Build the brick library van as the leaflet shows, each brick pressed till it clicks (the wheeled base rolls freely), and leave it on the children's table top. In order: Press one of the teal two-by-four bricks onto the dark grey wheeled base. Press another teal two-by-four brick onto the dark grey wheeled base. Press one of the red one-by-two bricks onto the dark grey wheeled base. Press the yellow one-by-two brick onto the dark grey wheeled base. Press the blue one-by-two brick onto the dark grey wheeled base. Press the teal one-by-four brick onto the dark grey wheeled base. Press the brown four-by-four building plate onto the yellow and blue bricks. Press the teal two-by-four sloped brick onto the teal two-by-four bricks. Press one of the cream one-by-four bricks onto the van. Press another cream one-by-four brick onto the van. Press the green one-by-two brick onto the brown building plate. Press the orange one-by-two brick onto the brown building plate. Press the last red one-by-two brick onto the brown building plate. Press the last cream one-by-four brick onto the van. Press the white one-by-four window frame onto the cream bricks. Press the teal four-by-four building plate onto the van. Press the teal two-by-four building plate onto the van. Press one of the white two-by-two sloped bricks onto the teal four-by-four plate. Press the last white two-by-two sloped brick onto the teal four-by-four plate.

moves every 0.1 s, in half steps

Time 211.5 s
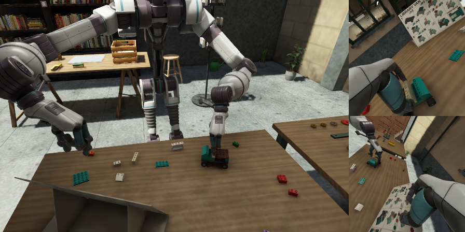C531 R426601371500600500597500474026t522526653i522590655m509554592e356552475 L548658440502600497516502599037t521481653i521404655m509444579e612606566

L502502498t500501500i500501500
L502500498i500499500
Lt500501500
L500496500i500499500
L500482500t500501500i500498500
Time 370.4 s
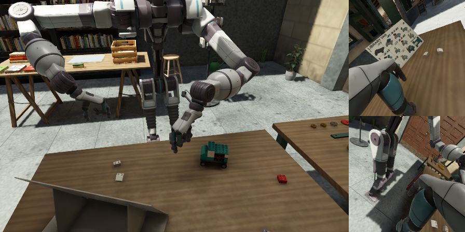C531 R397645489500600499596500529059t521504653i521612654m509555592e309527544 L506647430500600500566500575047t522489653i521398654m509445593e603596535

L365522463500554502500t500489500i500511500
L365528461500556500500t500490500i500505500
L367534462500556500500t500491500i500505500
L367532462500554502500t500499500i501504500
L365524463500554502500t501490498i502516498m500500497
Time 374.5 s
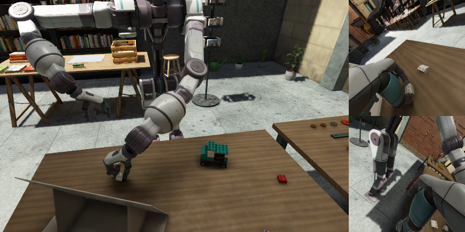C531 R397645489500600499596500529059t521504653i521612654m509555592e309527544 L439674412500600500599500490011t520464652i529419655m509446585e525586493

hold
Lt507470490i499531488m500500496
L500488500
L498470500t509470490m500499497
L502442500
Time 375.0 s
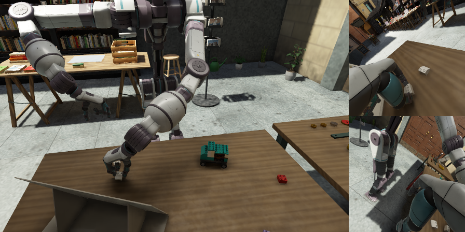C531 R397645489500600499596500529059t521504653i521612654m509555592e309527544 L439671412500600500599500490012t522464653i523419654m509445580e527585493

L510420505500498500500t506470489i505529489m500499498e560470485
L521408508500494500500e580464485
L529406511502490500500e587464490
L549414515502480500500e604470500
L579420515502470500500e631472512
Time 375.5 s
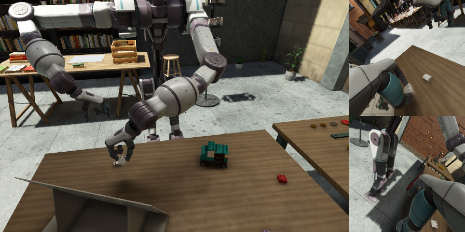C531 R397645489500600499596500529059t521504653i521612654m509555592e309527544 L447649415501600499600499500012t523464652i523419654m509445578e546578490

L608436522502460502500e654474530
L628462532502452502500
L637486535502448502500
L640500533502448502500
L638504531502448500500e630492576
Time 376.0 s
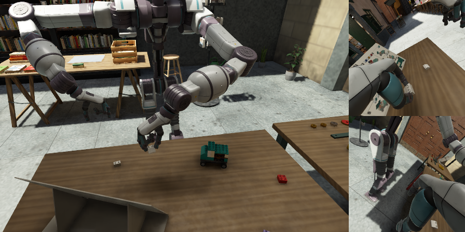C531 R397645490500600499596500529059t521504653i521612654m509555592e309527544 L479642422500600500591500541012t523464652i523419654m509445578e585574503

L634502532500448500500e619490579
L636500533500448500500e610492587
L641504535502446500500e602500594
L646502534502446500500e593500597
L644502531500448500500e583500598
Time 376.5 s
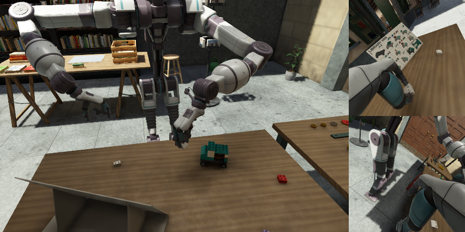C531 R397645489500600499596500529059t521504653i521612654m509555592e309527544 L514642431500600500563500578012t523464652i523419654m509445578e612572525

L642502529500448500500e571498597
L640498527500448498500e564496594
L634498528500448498500e554494587
L620502531500452498500e545494578
L594504523500462498500
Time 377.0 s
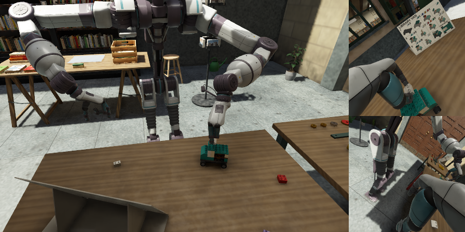C531 R397645489500600499596500529059t521504653i521612654m509555592e309527544 L548642438500600499524501597012t523464652i523419654m509445578e628571549

L561514516500476498500t503470490i505530489
L528526507502488498500
L508530503
L500524500
hold
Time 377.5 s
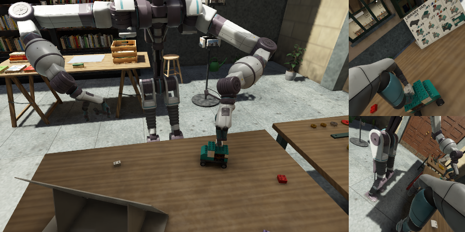C531 R397645489500600499596500529059t521504653i521612654m509555592e309527544 L553647439501600500516500599012t522465653i523419654m509445578e629573554

hold
hold
Lt503471490i505528489
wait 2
Lt503470489i505529489
hold
Lt503469489i505530489
hold
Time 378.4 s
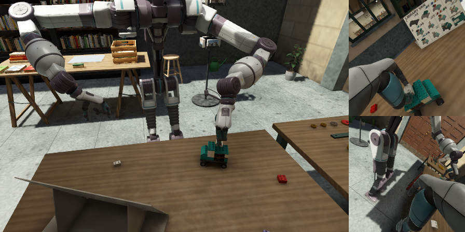C531 R397645489500600499596500529059t521504653i521612654m509555592e309527544 L553647439501600500516500599012t522464653i523419654m509445578e629573554

hold
L498508502500498500500
L498514504
L498516504t503470490
L500512502
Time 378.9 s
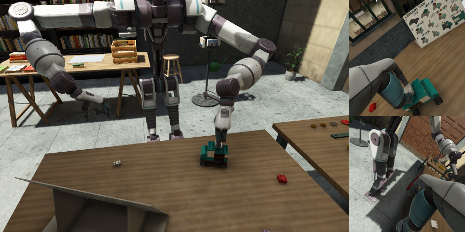C531 R397645489500600499596500529059t521504653i521612654m509555592e309527544 L553650440501600500515499599012t522464653i523419654m509445578e629574554

L498510500
L496512502t503471490i505529489
L496510502
L496510502
L498506500
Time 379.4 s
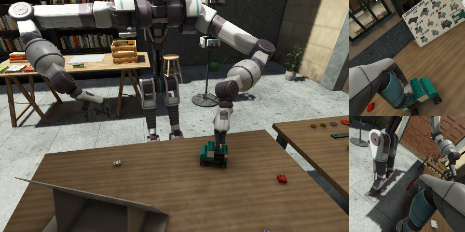C531 R397645489500600499596500529059t521504653i521612654m509555592e309527544 L552652440501600500515500599012t522465653i523419654m509445578e628576554

hold
hold
hold
L498504500
L498506500
L500506502
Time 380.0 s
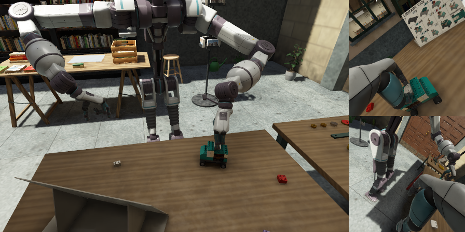C531 R397645489500600499596500529059t521504653i521612654m509555592e309527544 L552653440501600500515500599012t522465653i523419654m509445578e628577554

L500502504
L501504506
hold
L502506502500500500500
L498506500t504470489i506530488
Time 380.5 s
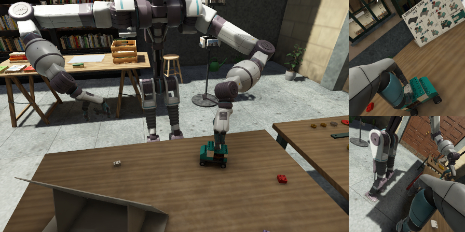C531 R397645489500600499596500529059t521504653i521612654m509555592e309527544 L552653441501600500515500599012t522464653i523419654m509445578e628577555

L498506498
L498508498
L502508498
L502510502
L502514502
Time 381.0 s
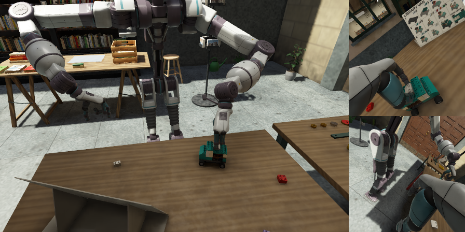C531 R397645490500600499596500529059t521504653i521612654m509555592e309527544 L552653440501600500514500599012t524464652i528419654m509445578e628577554

L502516502
L502518502
L502516502
L502516502
hold
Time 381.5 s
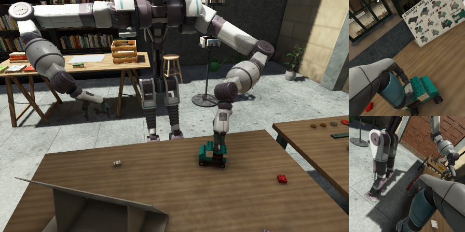C531 R396645490500600499596500529059t521504653i521612654m509555592e309527544 L552654440500600499514501599012t524464652i528419654m509445578e627578555

hold
hold
hold
L502510500t501484496i500517495
L502504500t500501500i500501500
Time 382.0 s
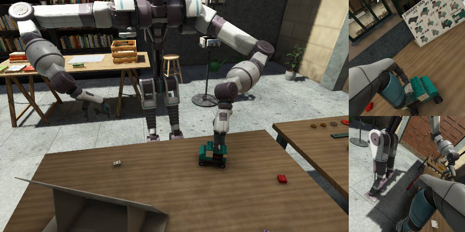C531 R397645490500600499596500529059t521504653i521612654m509555592e309527544 L552654440500600499514501599012t525465653i528419654m509445578e628578555

L502502500i500499500
hold
Lt499500500
L500498500500500500500e502492496
L498482500t500504500i501496500
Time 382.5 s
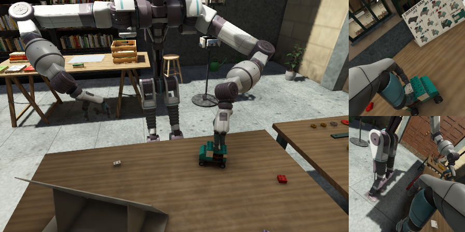C531 R397645489500600499596500529059t521504653i521612654m509555592e309527544 L552654440500600500515500599016t524467653i528417655m509445578e628577554

L490466499500502500500t498510500i498491500m500501506
L452464496500512500500i496489500m500500507
L410478492500522500500t498505500i495495500m500499509
L378494493502530500500i496500500m500500508e462512434
L374502492502532500500m500501506e456512430
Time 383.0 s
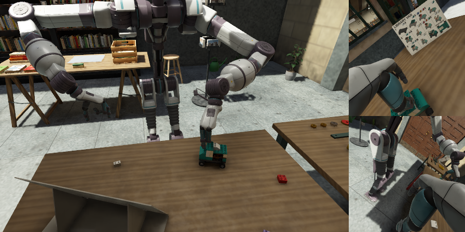C531 R397645490500600499596500529059t521504653i521612654m509555592e309527544 L537648439500600500527500596029t522476653i523408655m509445588e624577546

L372504490500532500500m500501504e450514429
L373504488500532500500e442516428
L368502492500534500500e439514426
L366500496500534502500e435510426
L366502496500534502500e430508427
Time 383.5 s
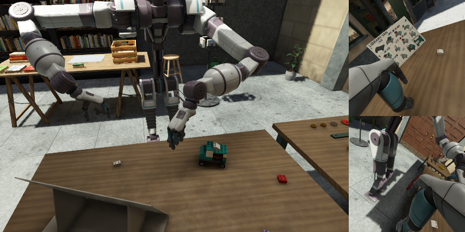C531 R397645489500600499596500529059t521504653i521612654m509555592e309527544 L501648437501600500556500583028t522476653i522409655m509446592e610580528

L368500490500532502500m500500501e424506427
L368498490500532500500e420502426
L368500494500532500500e416502428
L366498494500534502500e410500431
L364498493500534502500e404498435
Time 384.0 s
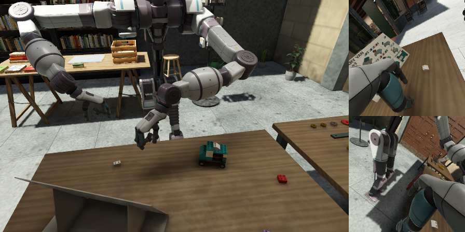C531 R397645489500600499596500529059t521504653i521612654m509555592e309527544 L467648435500600500577500563028t522476653i522409655m509446593e589580509

L364500495500532502500e399496438
L368504498500532500500
L372512496500532500500
L380530499500530502500
L409562502500522502500
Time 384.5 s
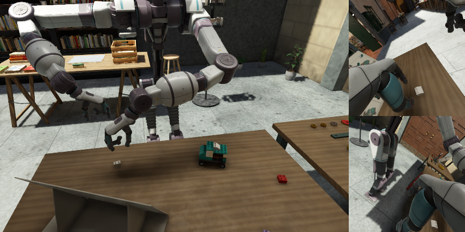C531 R397645489500600499596500529059t521504653i521612654m509555592e309527544 L435652434500600500592500540028t522476653i522409655m509446593e562580496

L444584503500514502500e434536500
L476578500
L494554497
L502528496
hold
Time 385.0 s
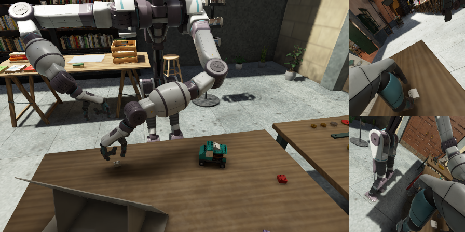C531 R397645489500600499596500529059t521504653i521612654m509555592e309527544 L430666434500600500593500536028t522476653i522409655m509446593e551587496

L500502502498500500500
hold
hold
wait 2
L504510496
L507522495
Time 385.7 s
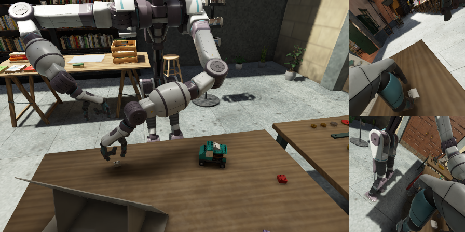C531 R397645489500600499596500529059t521504653i521612654m509555592e309527544 L430666434500600499593500536028t522476653i522409655m509446593e551587497

L505532494
L500532496
L502530496
L502526498
L502516498500500500500
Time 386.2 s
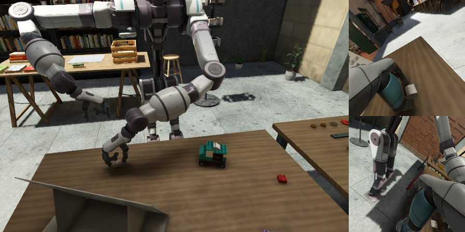C531 R397645489500600499596500529059t521504653i521612654m509555592e309527544 L431673433500600500593500536028t522476653i522409655m509446593e549591498

hold
L500500500
Lt499499500i499501500
Lt499496500i500505500
Lt500492500i501508500
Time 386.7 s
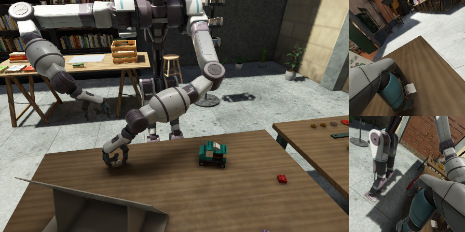C531 R397645489500600499596500529059t521504653i521612654m509555592e309527544 L431675433500600500593500536026t521475653i522410655m509446593e549591499

Lt500490500i501510500
Lt500490500i501505500
Lt499498500i500505500
Lt500498499i501506498m500500499
Lt502486496i503519495m500500497
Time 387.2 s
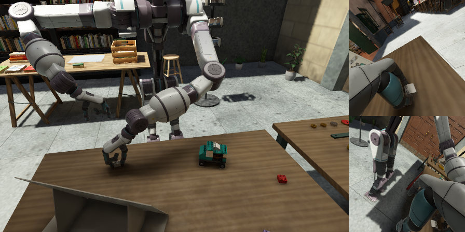C531 R397645489500600499596500529059t521504653i521612654m509555592e309527544 L431675433500600500593500536015t521467653i523418655m509446593e549591499

Lt503472491i505528490m500501496
Lt504468489i505529489m500500496
Lt504467489i505530489m500500496
Lm500500496
Li504531488m500500496
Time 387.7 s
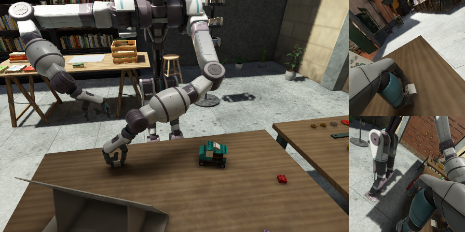C531 R397645489500600499596500529059t521504653i521612654m509555592e309527544 L431675433500600500593500536012t520465652i527420655m509446587e549591499

Lt505469489m500500496
Lt506470490i502530488m500500496
Lt506471491i503528489m500500496
L500488500t506472491i503527490
L502468498t505473491i504526490m500499498
